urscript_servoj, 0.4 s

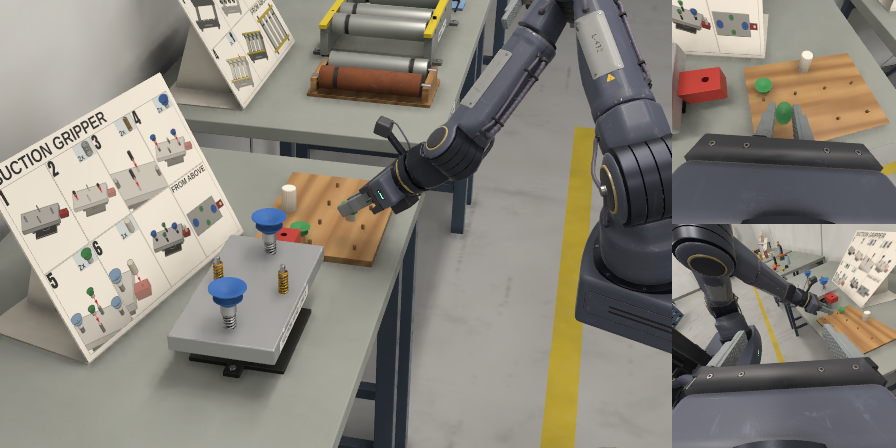R joints 18 17 4 102 48 89 68, 394 -136 321, -13 95 -27, 98 8 -20, 110. L joints -49 71 -71 126 150 47 61, 531 231 82, 78 6 -62, 7 -100 0, 23. Torso joints 524. Camera -351 1575 951, 49 -72 -49, -82 -57 1
servoj([0.3072, 0.3047, 0.0645, 1.7809, 0.8298, 1.5609, 1.1942]) # right
rq_move(0) # right
servoj([-0.8471, 1.2335, -1.2455, 2.1944, 2.6224, 0.8166, 1.0597]) # left
rq_move(202) # left
set_torso([0.524])

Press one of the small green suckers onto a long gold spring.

servoj([0.3074, 0.3063, 0.0642, 1.7812, 0.8294, 1.5594, 1.1930]) # right
servoj([-0.8796, 0.9646, -1.3806, 2.1491, 2.3643, 0.5690, 1.1721]) # left
rq_move(214) # left
